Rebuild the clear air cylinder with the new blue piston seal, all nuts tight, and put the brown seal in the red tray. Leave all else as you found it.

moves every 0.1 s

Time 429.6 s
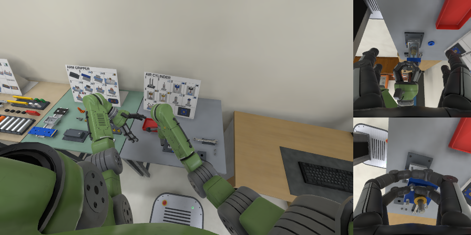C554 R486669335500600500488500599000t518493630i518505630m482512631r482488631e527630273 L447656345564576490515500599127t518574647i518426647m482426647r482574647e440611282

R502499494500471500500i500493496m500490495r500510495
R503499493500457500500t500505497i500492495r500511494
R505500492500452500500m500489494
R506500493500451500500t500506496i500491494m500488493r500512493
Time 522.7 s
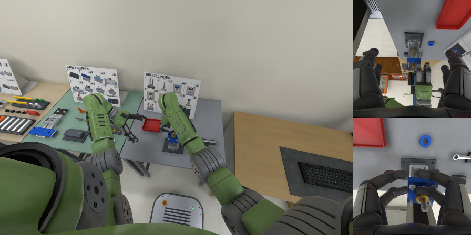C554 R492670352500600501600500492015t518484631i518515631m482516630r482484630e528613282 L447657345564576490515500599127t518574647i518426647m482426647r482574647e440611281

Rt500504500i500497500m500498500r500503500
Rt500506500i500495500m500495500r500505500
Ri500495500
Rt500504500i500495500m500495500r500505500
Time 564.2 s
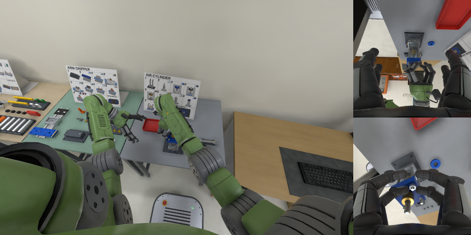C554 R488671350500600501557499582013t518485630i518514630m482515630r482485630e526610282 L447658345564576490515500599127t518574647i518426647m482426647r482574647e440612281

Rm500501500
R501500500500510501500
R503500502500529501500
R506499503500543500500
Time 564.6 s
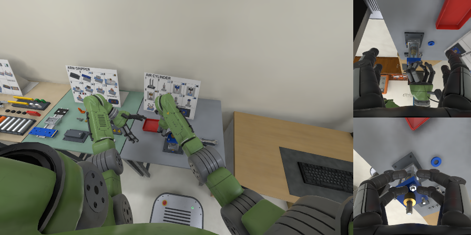C554 R489671350500600500571500571015t518484631i518515630m482516630r482484631e526611282 L447658345564576490515500599127t518574647i518426647m482426647r482574647e440612282

R508499503500548500500
R508499502500548500500
R508499501500548500500
R507499500500538500500
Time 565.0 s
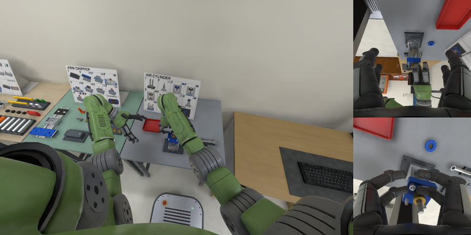C554 R491671351500600500598500518015t518484631i518515630m482516630r482484631e527613283 L447658345564576490515500599127t518574647i518426647m482426647r482574647e440612281

R504499499500520500500
hold
hold
hold
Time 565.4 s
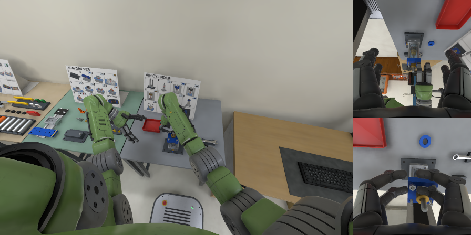C554 R492671352500600500600500492015t518484631i518515630m482516630r482484631e528614283 L447658345564576490515500599127t518574647i518426647m482426647r482574647e440612281

Rt500505500i500495500m500495500r500506499
hold
Rt500505500i500495500
Rt500504500i500495500m500495500r500505500
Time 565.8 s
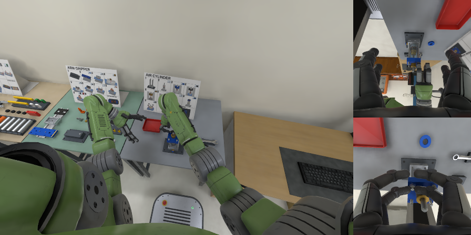C554 R492670352500600500600500492005t518490631i518510630m482512631r482489631e528614283 L447658345564576490515500599127t518574647i518426647m482426647r482574647e440612281

Rt500503500i500495500m500501500r500500501
Rt500503500i500495500m500500499r500500499
Rt500504500i500496500m500500499r500500499
Rt500502500i500499500r500501499
Rt500504497i500492495m500491496r500509496
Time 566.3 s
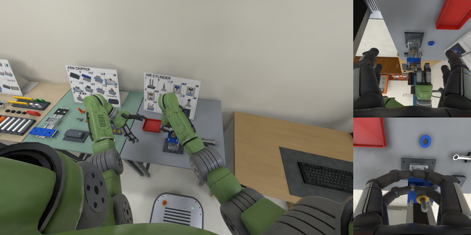C554 R492671352500600500600500492000t518493631i518506631m482513630r482489631e528614283 L447658345564576490515500599127t518574647i518426647m482426647r482574647e440612281

Rt500510491i500482486m500481488r500520487
Rt500517485i500473476m500472478r500529477
Rt500518484i500473474m500470474r500531473
R499499498500490500500i500473476m500469475
R497499498500471500500t500517486
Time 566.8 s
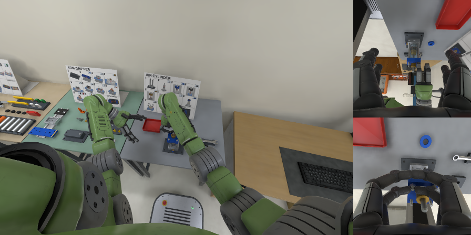C554 R492671352500600500600500497000t518495629i518504629m482513630r482489631e528614283 L447658345564576490515500599127t518574647i518426647m482426647r482574647e440612281

R494499497500457500500r500531474
R494500496501452500500
R495500495500451500500
R495500494500451500500
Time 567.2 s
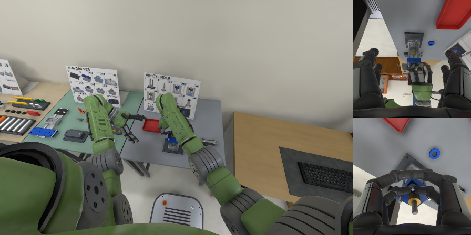C554 R489671351500600501581499558000t518495629i518504629m482512631r482489631e526611283 L447658345564576490515500599127t518574647i518426647m482426647r482574647e440612282

R497500495500462500500
R499500496500481501500
hold
R501500499
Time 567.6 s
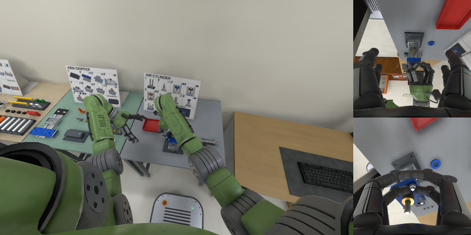C554 R488670350500600500557500582000t518495629i518504629m482513631r482489631e526610282 L447658345564576490515500599127t518574647i518426647m482426647r482574647e440613282

R501500499500500500500
hold
Rr500531473
Rt500515487i500476479m500471477r500529476
Rt500506494i500488490m500482488r500517488
Rt500494500i500505499m500497497r500502497
Rt500490502i500511502m500503500r500496500
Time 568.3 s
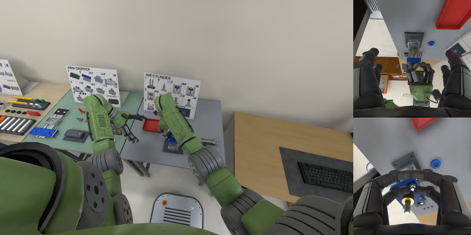C554 R488670350500600500557500582000t518493628i518504628m482512631r482489631e526610282 L447658345564576490515500599127t518574647i518426647m482426647r482574647e440613282

Rm500504500r500495500
Rr500494501
Rr500497500
Rr500499500
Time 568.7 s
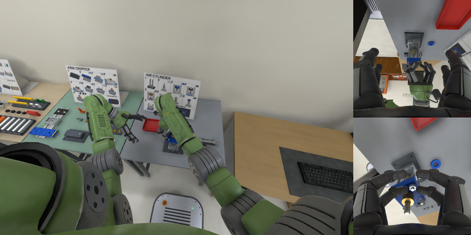C554 R488671350500600500557500582014t518484631i518515631m482516630r482484631e526611282 L447658345564576490515500599127t518574647i518426647m482426647r482574647e440612281

R502499500500510500500i500501500r500501500
R504499502500529500500m500499500
R506499503500543500500
R507499503500548500500
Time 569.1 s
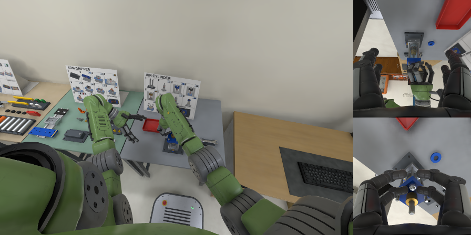C554 R489671351500600500582500558015t518484631i518515631m482515630r482484631e526612283 L447658345564576490515500599127t518574647i518426647m482426647r482574647e440612282

R508499502500549500500
R508499501501549500500
R507499500501538500500
R504500498500519500500
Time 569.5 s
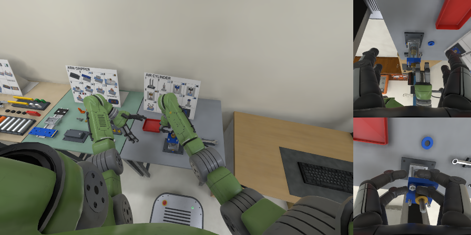C554 R492671352500600501600500497015t518484631i518515631m482515630r482484631e528614283 L447658345564576490515500599127t518574647i518426647m482426647r482574647e440612281

hold
hold
R501499499500500500500
R501499499t500505500i500495500m500495500r500505500
hold
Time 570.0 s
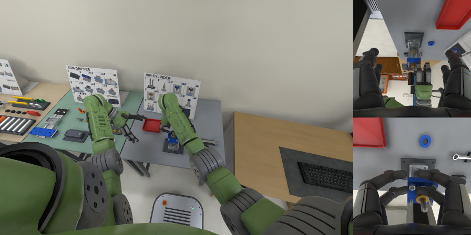C554 R492671352500600500600500492013t518485631i518515631m482514631r482485631e528614283 L447658345564576490515500599127t518574647i518426647m482426647r482574647e440612281

Rt500505500i500495500m500495500r500505500
Rt500504500i500495500m500499500r500505500
Rt500503500i500495500m500500499r500500499
Rt500504500i500495500m500500499r500500499
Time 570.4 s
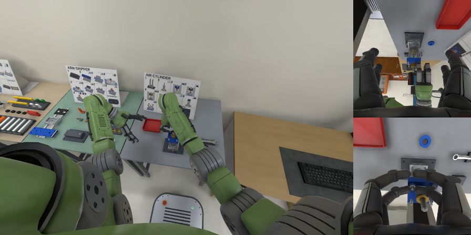C554 R492670352500600500600500492001t518491631i518508631m482512631r482489631e528614283 L447658345564576490515500599127t518574647i518426647m482426647r482574647e440612282

R501500499t500504500i500496500
Rt500500499i500499499m500499499r500501499
Rt500502497i500495496m500494497r500506497
Ri500494496
Rt500504498i500493497m500492497r500508497
Rt500504498i500493496m500492496r500509496
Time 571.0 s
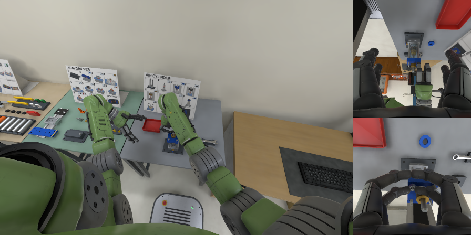C554 R492671352500600500600500492000t518493630i518505630m482512630r482488630e528614283 L447658345564576490515500599127t518574647i518426647m482426647r482574647e440612281

R499499499500489500500i500493496m500491496r500510496
R497500498500471500500t500505497i500492495m500490494r500510494
R495500497500457500500m500489494r500511494
R494500496500452500500t500506496i500491494m500488493r500512493
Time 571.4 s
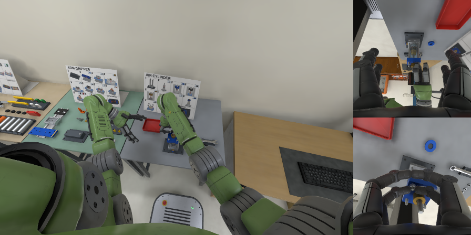C554 R491671351500600500596500527000t518493630i518505630m482512631r482489631e527613283 L447658345564576490515500599127t518574647i518426647m482426647r482574647e440613281

R494500495500451500500i500490494m500487493r500513493
R495500494500451501500i500489493r500513492
R497499495500462501500t500507496i500489493m500486492r500514492
R499500497500481500500t500507495i500488492m500485491r500515491
